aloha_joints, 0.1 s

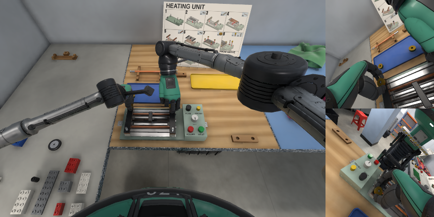R joints 77 2 -96 43 105 -104 -146, 458 -42 865, 0 1 -100, -99 -13 0, 17, tips 16 30 124, 24 61 124, 7 63 125, -10 43 56, -22 42 51. L joints 41 46 -63 115 19 -78 71, 460 134 866, -1 -1 -100, -99 -13 1, 17, tips 16 -31 124, 23 -62 124, 6 -64 125, -10 -43 56, -22 -42 51. Torso joints 318. Base. Head 0 52. Camera 99 -1 1363, 57 0 -82, 0 -100 0
[0.712, 0.797, -1.104, 2.010, 0.330, -1.359, 1.247, 0.18, 0.016, -0.031, 0.124, 0.023, -0.062, 0.124, 0.006, -0.064, 0.125, -0.010, -0.043, 0.056, -0.022, -0.042, 0.051, 1.345, 0.043, -1.674, 0.749, 1.826, -1.819, -2.550, 0.18, 0.016, 0.030, 0.124, 0.024, 0.061, 0.124, 0.007, 0.063, 0.125, -0.010, 0.043, 0.056, -0.022, 0.042, 0.051, 0.318, 0.000, 0.000, 0.000, -0.001, 0.909]

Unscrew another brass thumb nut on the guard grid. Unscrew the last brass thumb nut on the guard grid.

[0.689, 0.648, -1.072, 1.945, 0.214, -1.654, 1.516, 0.02, 0.017, -0.055, 0.115, 0.021, -0.049, 0.120, 0.006, -0.052, 0.120, -0.011, -0.043, 0.056, -0.022, -0.042, 0.051, 1.366, -0.030, -1.743, 0.752, 1.698, -1.891, -2.832, 0.02, 0.015, 0.050, 0.117, 0.023, 0.054, 0.122, 0.006, 0.051, 0.121, -0.010, 0.043, 0.056, -0.022, 0.042, 0.051, 0.318, 0.000, 0.000, 0.000, -0.001, 0.908]
